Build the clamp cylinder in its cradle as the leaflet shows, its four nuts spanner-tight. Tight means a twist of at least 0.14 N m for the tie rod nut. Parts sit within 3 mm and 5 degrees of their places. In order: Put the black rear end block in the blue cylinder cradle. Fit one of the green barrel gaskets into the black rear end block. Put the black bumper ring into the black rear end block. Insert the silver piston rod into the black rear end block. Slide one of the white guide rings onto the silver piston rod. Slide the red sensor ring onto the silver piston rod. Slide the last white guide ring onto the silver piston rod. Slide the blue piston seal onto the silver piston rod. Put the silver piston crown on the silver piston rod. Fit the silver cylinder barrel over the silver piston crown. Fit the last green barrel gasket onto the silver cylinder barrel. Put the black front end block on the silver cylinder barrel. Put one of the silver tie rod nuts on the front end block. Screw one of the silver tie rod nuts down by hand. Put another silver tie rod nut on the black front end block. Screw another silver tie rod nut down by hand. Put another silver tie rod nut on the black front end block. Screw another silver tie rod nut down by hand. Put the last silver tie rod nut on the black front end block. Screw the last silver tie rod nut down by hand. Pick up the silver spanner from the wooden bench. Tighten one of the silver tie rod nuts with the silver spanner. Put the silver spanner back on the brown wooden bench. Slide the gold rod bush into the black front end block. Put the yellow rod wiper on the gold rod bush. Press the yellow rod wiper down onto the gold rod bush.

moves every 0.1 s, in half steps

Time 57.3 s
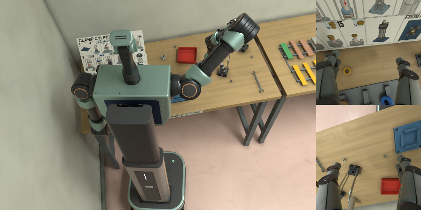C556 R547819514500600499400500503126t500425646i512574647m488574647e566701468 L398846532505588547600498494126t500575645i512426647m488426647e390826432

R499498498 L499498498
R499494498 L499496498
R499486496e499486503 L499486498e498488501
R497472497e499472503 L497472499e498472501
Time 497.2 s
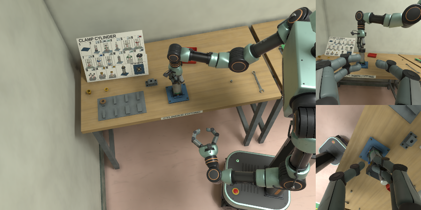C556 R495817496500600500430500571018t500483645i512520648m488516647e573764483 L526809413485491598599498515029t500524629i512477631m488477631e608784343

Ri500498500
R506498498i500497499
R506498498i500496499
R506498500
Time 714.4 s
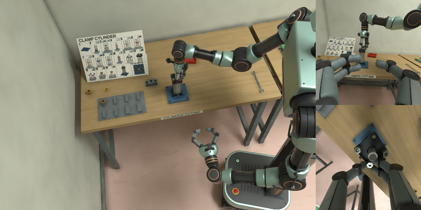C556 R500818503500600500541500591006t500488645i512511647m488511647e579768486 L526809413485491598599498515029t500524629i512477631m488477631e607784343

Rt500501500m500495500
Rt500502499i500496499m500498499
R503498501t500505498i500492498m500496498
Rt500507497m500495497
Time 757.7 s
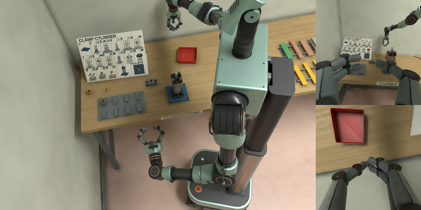C556 R497820610501600499400501498003t500488645i512507646m488508646e541745548 L460809418485491598599498515029t500524629i512477631m488477631e541784349

R503494497
hold
B495499500
B484498500
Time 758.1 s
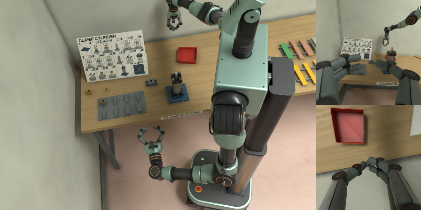C556 R497820610501600499400501498003t500488645i512507646m488508646e542745548 L460809418485491598599498515029t500524629i512477631m488477631e542784349

B471495500
B459493500
B449492499
B441491499
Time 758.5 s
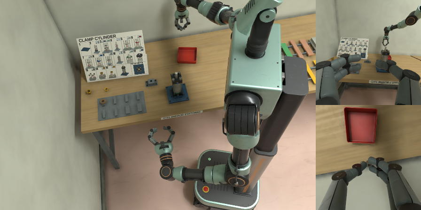C556 R513820610501600499400501498003t500488645i512507646m488508646e559745547 L476809418485491598599498515029t500524629i512477631m488477631e559784348

B437490499
B436490499
B440491499
B444491499
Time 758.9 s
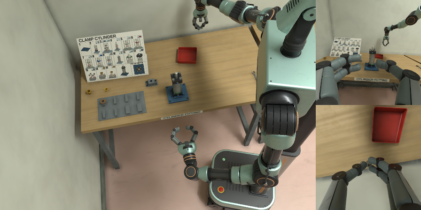C556 R541820608500600499400500498003t500488645i512507646m488508646e585745546 L504809416485491598599499515029t500524629i512477631m488477631e584784346

B452492500
B462494500
R499498498 B475496500
B488498499
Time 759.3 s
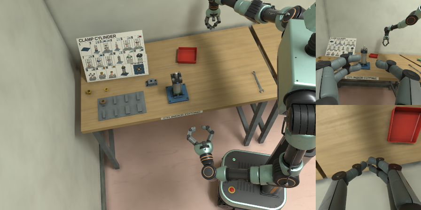C556 R559820607500600499400500498003t500488645i512507646m488508646e602745545 L522808416485491598599499515029t500524629i512477631m488477631e601784346

hold
hold
hold
hold
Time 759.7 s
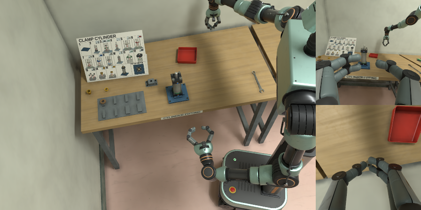C556 R558820607501600499400501498003t500488645i512507646m488508646e603745545 L520809416485491598599498515029t500524629i512477631m488477631e602784346

hold
hold
hold
hold
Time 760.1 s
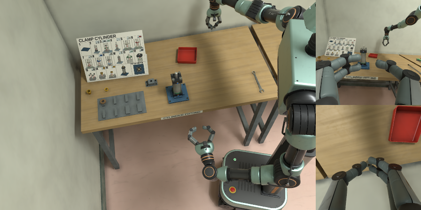C556 R559820608500600499400500498003t500488645i512507646m488508646e603745545 L522809416485491598599499515029t500524629i512477631m488477631e602784346

hold
hold
R499496492
R495494487500498500500
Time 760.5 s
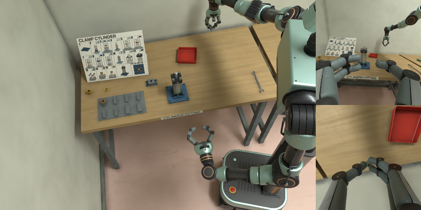C556 R558820607501600499400501498003t500488645i512507646m488508646e603745545 L521809416485491598599498515029t500524629i512477631m488477631e602784346

R489494481500496500500
R481494475500494500500
R472494468500492500500
R467492459500490500500
